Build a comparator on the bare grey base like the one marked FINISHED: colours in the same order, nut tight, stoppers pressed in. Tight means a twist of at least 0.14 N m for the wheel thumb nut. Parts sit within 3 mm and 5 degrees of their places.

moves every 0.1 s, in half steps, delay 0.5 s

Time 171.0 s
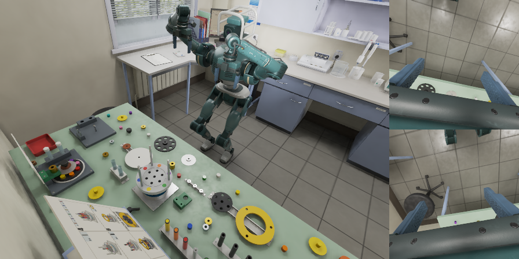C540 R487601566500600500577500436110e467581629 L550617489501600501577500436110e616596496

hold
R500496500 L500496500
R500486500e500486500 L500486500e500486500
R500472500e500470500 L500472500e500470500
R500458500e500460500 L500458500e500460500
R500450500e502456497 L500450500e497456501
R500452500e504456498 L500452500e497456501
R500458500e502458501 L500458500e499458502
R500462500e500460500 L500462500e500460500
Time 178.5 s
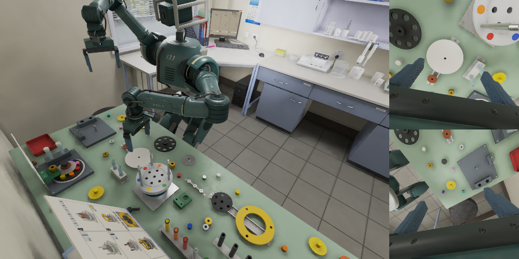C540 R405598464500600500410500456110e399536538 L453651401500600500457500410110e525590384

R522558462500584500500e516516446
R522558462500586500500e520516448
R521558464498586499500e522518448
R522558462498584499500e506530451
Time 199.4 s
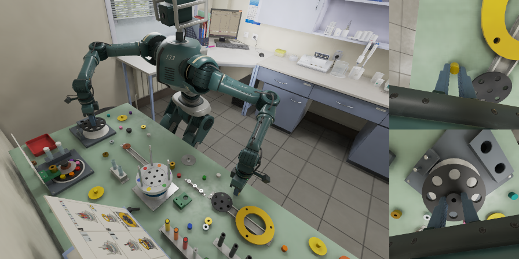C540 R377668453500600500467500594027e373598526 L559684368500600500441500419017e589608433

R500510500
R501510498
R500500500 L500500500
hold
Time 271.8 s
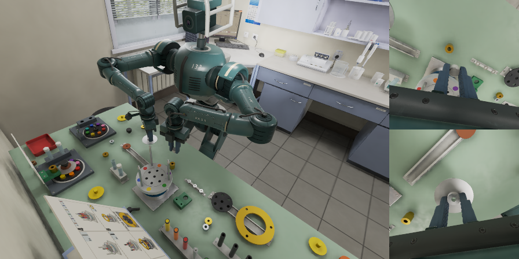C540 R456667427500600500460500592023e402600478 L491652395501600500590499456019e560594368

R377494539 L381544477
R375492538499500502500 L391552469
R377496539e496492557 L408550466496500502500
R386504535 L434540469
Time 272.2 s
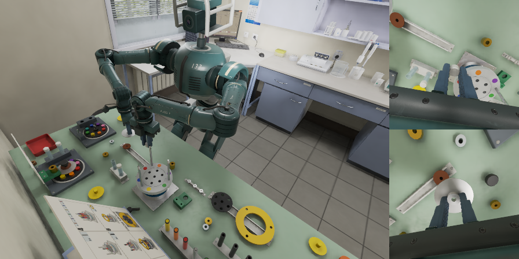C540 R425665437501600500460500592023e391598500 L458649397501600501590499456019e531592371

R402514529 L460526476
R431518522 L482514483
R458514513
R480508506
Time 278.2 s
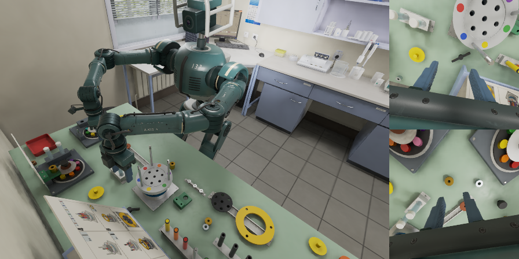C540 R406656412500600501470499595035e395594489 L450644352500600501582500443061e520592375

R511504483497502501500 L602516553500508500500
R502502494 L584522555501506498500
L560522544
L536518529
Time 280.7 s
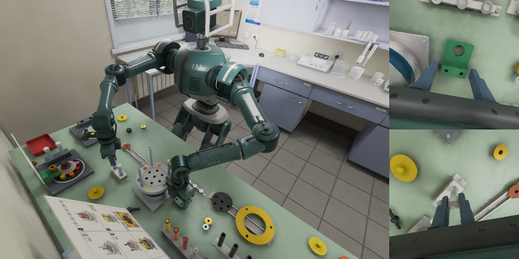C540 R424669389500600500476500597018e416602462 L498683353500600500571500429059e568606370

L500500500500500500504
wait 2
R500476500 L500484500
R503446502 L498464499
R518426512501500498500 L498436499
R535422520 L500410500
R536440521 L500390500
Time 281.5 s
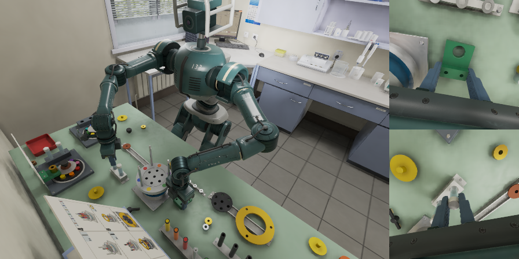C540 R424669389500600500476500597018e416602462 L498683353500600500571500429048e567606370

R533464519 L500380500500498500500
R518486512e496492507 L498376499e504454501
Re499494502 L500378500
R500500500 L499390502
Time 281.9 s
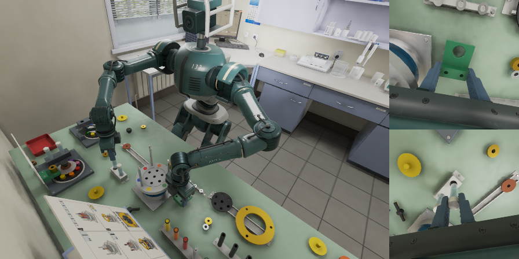C540 R426659390500600500476500597018e414597464 L498676353500600500571500429048e569603370

R501500498 L499410502
L500436500
L498458499
L498480499
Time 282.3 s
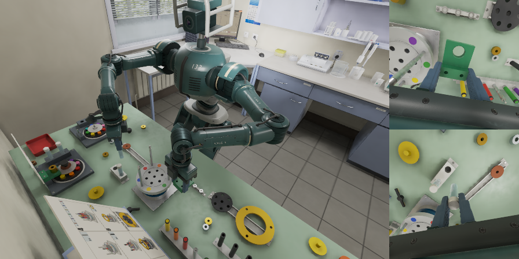C540 R432650393500600500476500597018e412592466 L498650353500600499571500430048e571594370

hold
hold
hold
B501497496
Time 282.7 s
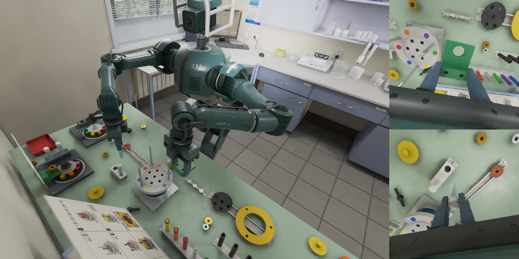C540 R433650393500600500476500597018e412591466 L498629353500600500571500430048e570587371

B501492490
B502486484
L498498503500500500500 B503481478
B504477472
B504473467
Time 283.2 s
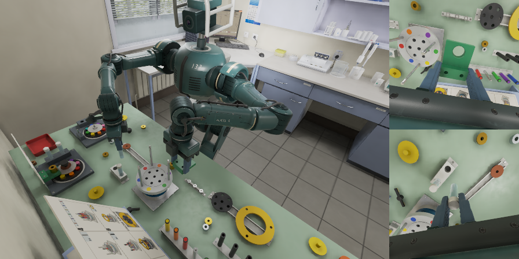C540 R433650393500600500476500597018e412591466 L498627353500600500571500429048e569586370

B504469463
B504467460
B504465457
B504465457
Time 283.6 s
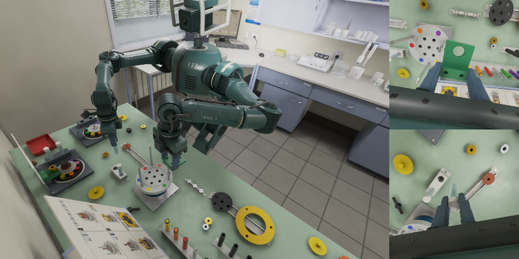C540 R423650400500600500481500598018e406591474 L487627357500600500568500426048e559586371

B505465457
B505466458
B504468460
B504470464
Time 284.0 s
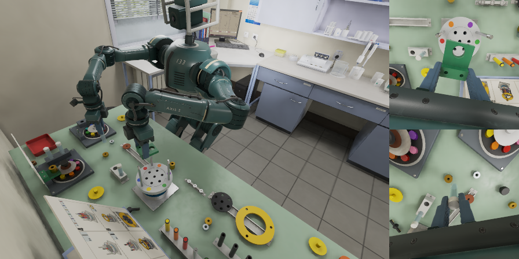C540 R402650419500600500492500600018e394591494 L461627369500600500559500419048e534586375

B504474468
B503478473
B502482478
B502487485
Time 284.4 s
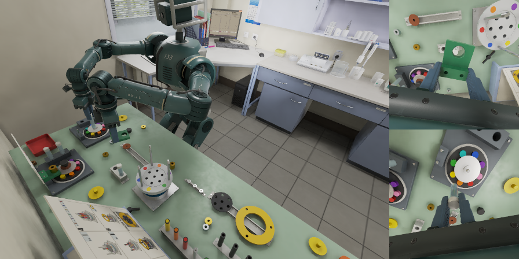C540 R381650445501600500506500600018e382591520 L432627387500600500547500412048e505586383

L501500498 B502493492
R501500498502500501500
hold
hold
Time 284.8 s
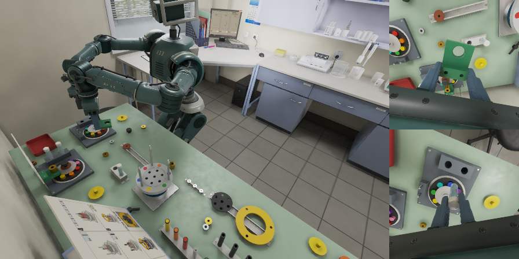C540 R368650464501600500515500599018e375591540 L413627401500600500539500408048e484586392

hold
hold
hold
hold
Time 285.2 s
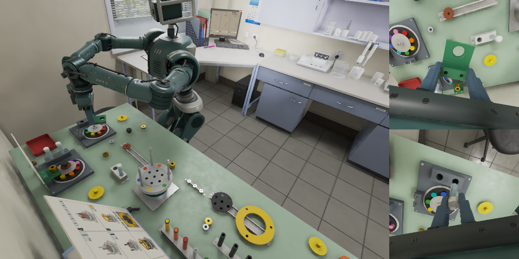C540 R362650472500600500519500598018e374591546 L405627408500600500535500407048e478586395

R492502516 L486506510500496500500
R484506535 L467516524500490500500
R477516554 L446532541500482500500
R472526565 L428548555500476500500
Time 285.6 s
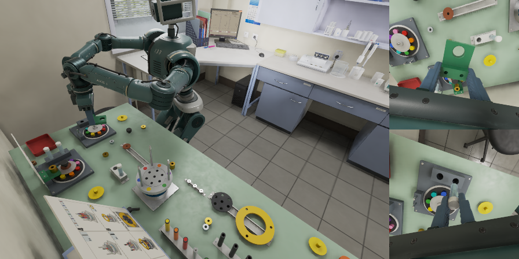C540 R363650472500600500518500598018e374591546 L406627408500600500536500407048e478586394

R474528555 L416562562500472500500
R482522538 L412572564499470502500e410520539
R492512519 L414582566501470503500e417524543
L419584562501472503500
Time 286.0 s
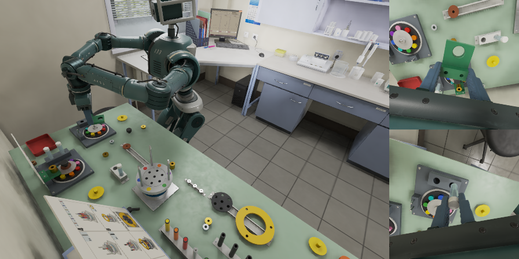C540 R360651477500600500518500598018e373591550 L401629411500600500541500409048e475587395

L426582554499476502500
L434578550499480502500
L453560536501484503500
L470540521501490503500
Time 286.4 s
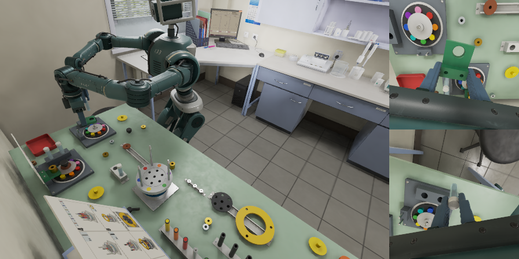C540 R356656488500600500519500598018e370594561 L383644425501600500560499420048e456590402

L485518509499494502500
hold
hold
hold
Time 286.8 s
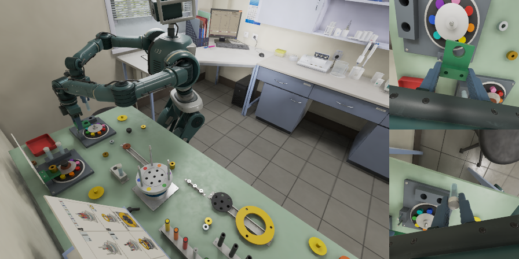C540 R356657488500600500519500598018e369594561 L367661438501600500573499431048e440598414

hold
L500500500
L501502498
L501506498500502500500
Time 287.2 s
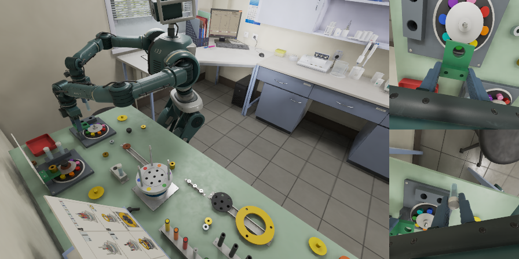C540 R356656488500600500519500598018e369594561 L364665439500600500575500434048e436601418

L501508498
L501510498
L501512498
L500512500
L502510501
L502510501
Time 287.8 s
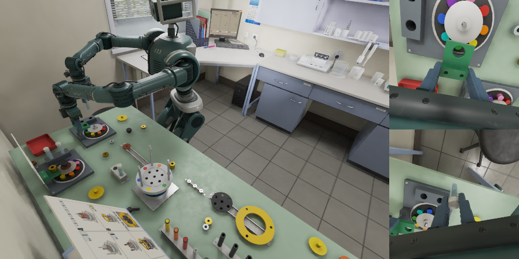C540 R356656488500600500519500598018e369594561 L365666439500600500575500434048e436602418

L500510500
L500510500
L500510500
L500510500
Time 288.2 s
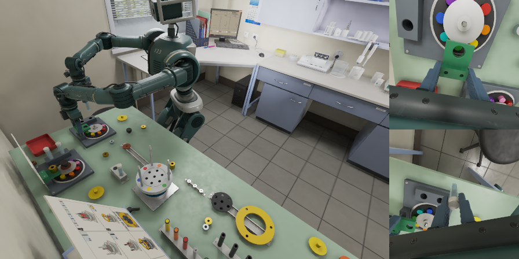C540 R356656488500600500519500598018e369594561 L365668439500600500575500434048e436603418

L500510500
L502510501
L502508501
hold
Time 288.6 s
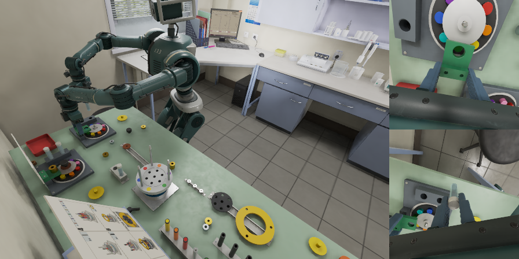C540 R356656488500600500519500598018e369594561 L365670439500600500575500434048e436604418

L502502501
hold
hold
L502500501501500498514
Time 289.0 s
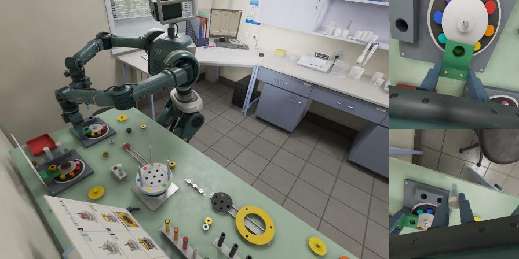C540 R356656488500600500519500598018e369594561 L365673439499600500575500434048e436605419

L502498501501500498511
L500482500e502484497
R501500498 L503466499500504500494
R506496487 L517458497500514500500
R514492471 L535458494500526500500
R524496453 L563472488500544500500
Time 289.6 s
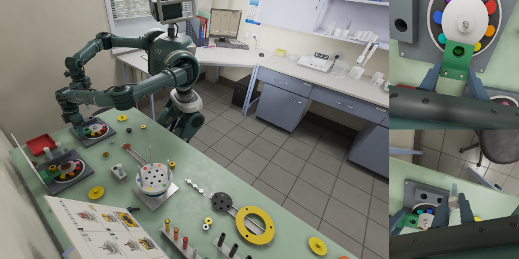C540 R356656488500600500519500598018e369594561 L365673439500600500575500434053e436606419

R530504443500502500500 L585488484501562498500
R528510449 L598500483501572498500e582492441
R519510464 L602506483500576500500e584494448
R508506484 L605514483499576497500e587500454
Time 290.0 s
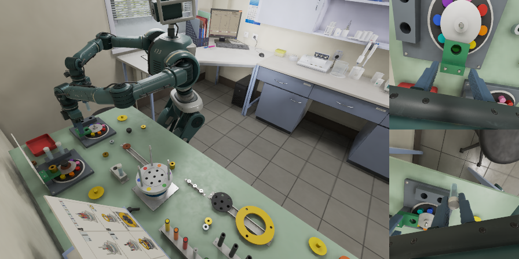C540 R356656487500600500519500598018e370594560 L366667439500600500572500430056e437602417

L605520483499576497500e587502462
L602528483499576497500e587504469
L600534482501574498503e587506476
L592536484501566498500
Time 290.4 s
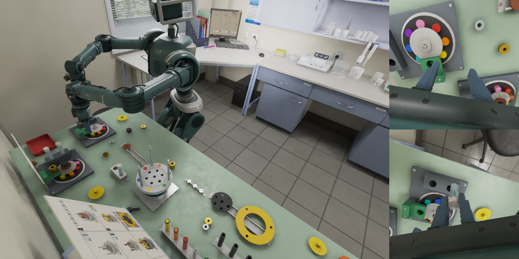C540 R362657476500600501519499598018e372594549 L384663435499600500536500407056e452599405

L581536486499558497500
L559528491498544499500
L538518494500528500500
L518510498500514500500
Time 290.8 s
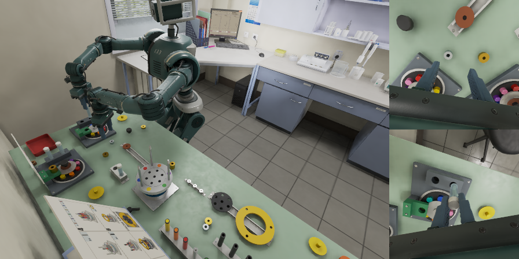C540 R363658474500600500519500598018e373595548 L407667431500600500478500403056e471599396

hold
L500500500501500498503
hold
L500500500500498500495
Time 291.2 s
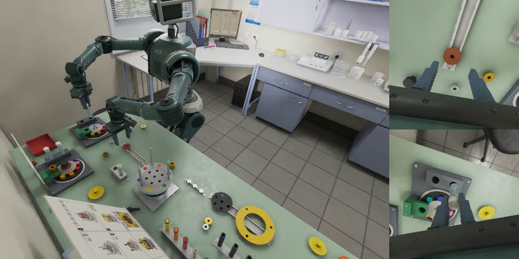C540 R363657474500600500519500598018e373595548 L424674428500600500439500421059e487601393

L500500500
hold
hold
L500502500
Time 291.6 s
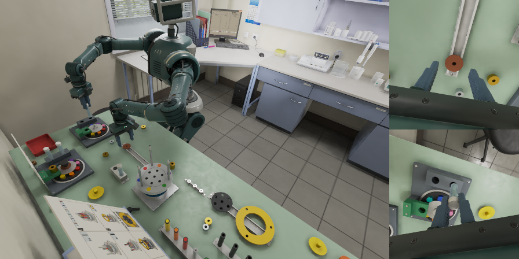C540 R363657474500600500519500598018e373595548 L426676428500600500434500425061e490601393

R498502499 L500506500
L499510502
R499502497 L499512502
R501502498 L500512500
R501504498 L498512499
